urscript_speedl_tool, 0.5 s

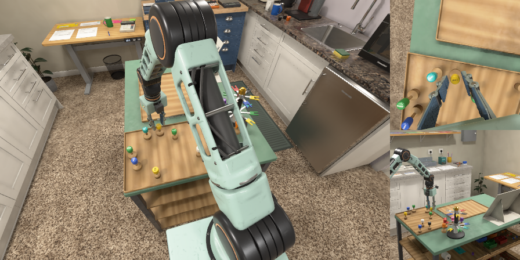R -180 620 561, -6 99 8, 77 0 64, 40. Base. Head -15 50. Camera 703, 0 77 64, 100 0 0

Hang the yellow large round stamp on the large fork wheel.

speedl(in_tool([0.001, -0.002, 0.007, 0.01, 0.01, 0.00]), a=5)
rq_move(217)
set_base([0.000, 0.000, 0.000])
set_head([0.00, 0.00])
